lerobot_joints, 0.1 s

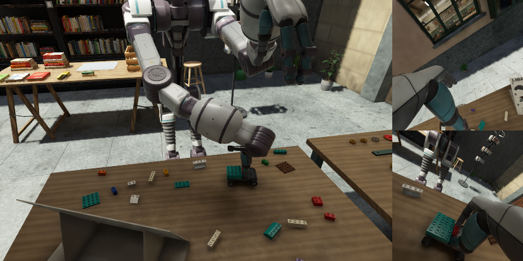R joints 71 0 -86 46 103 -89 -115, 628 141 63, 1 0 -100, -93 38 -1, 15, tips 21 33 153, 24 81 155, 9 56 78. L joints 77 3 -23 75 15 -105 22, 859 44 578, 0 0 -100, -100 0 0, 119, tips 21 14 152, 30 -130 154, 6 -130 154. Torso joints 568. Base. Camera 1313 -268 723, -83 23 -52, 27 96 -1
{"right_j1.pos": 71.0, "right_j2.pos": 0.1, "right_j3.pos": -86.2, "right_j4.pos": 46.4, "right_j5.pos": 102.6, "right_j6.pos": -89.2, "right_j7.pos": -114.6, "right_grip.pos": 13, "right_thumb_x.pos": 21.3, "right_thumb_y.pos": 32.8, "right_thumb_z.pos": 153.3, "right_index_x.pos": 23.9, "right_index_y.pos": 80.7, "right_index_z.pos": 155.0, "right_middle_x.pos": 8.9, "right_middle_y.pos": 55.8, "right_middle_z.pos": 78.4, "left_j1.pos": 77.3, "left_j2.pos": 2.5, "left_j3.pos": -22.6, "left_j4.pos": 74.9, "left_j5.pos": 14.8, "left_j6.pos": -104.9, "left_j7.pos": 21.9, "left_grip.pos": 100, "left_thumb_x.pos": 21.4, "left_thumb_y.pos": 13.5, "left_thumb_z.pos": 151.9, "left_index_x.pos": 29.9, "left_index_y.pos": -129.6, "left_index_z.pos": 153.6, "left_middle_x.pos": 5.8, "left_middle_y.pos": -130.1, "left_middle_z.pos": 154.5, "t1.pos": 567.9, "forward.pos": 0.0, "left.pos": 0.0, "turn_left.pos": 0.0}

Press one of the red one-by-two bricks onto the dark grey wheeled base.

{"right_j1.pos": 70.8, "right_j2.pos": -0.2, "right_j3.pos": -86.2, "right_j4.pos": 45.7, "right_j5.pos": 102.7, "right_j6.pos": -89.3, "right_j7.pos": -115.0, "right_grip.pos": 13, "right_thumb_x.pos": 21.3, "right_thumb_y.pos": 31.8, "right_thumb_z.pos": 153.3, "right_index_x.pos": 23.6, "right_index_y.pos": 80.2, "right_index_z.pos": 153.7, "right_middle_x.pos": 8.9, "right_middle_y.pos": 56.1, "right_middle_z.pos": 78.6, "left_j1.pos": 77.0, "left_j2.pos": 2.5, "left_j3.pos": -22.6, "left_j4.pos": 74.6, "left_j5.pos": 14.9, "left_j6.pos": -104.6, "left_j7.pos": 21.8, "left_grip.pos": 100, "left_thumb_x.pos": 21.4, "left_thumb_y.pos": 13.5, "left_thumb_z.pos": 151.9, "left_index_x.pos": 29.9, "left_index_y.pos": -129.6, "left_index_z.pos": 153.6, "left_middle_x.pos": 5.8, "left_middle_y.pos": -130.1, "left_middle_z.pos": 154.5, "t1.pos": 568.1, "forward.pos": -0.1, "left.pos": 0.0, "turn_left.pos": 0.0}
